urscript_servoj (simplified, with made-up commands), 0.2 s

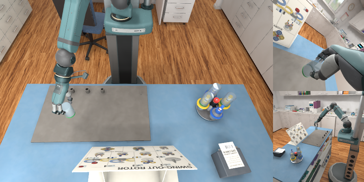R joints 23 42 94 5 -1, 664 -243 177, 4 -2 -100, 92 -38 4, 42, tips 15 18 124, 22 74 125, 4 75 125. Torso joints 748. Base. Camera 1039 51 862, -56 5 -83, 2 100 4
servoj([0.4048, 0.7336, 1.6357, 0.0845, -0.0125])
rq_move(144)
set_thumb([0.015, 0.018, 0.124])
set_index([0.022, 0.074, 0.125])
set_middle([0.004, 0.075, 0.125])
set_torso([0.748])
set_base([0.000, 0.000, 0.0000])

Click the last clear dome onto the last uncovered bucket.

servoj([0.3209, 0.6806, 1.7192, 0.0566, -0.0031])
rq_move(184)
set_thumb([0.017, 0.040, 0.119])
set_index([0.021, 0.060, 0.122])
set_middle([0.005, 0.067, 0.123])
set_base([0.000, 0.000, 0.0002])
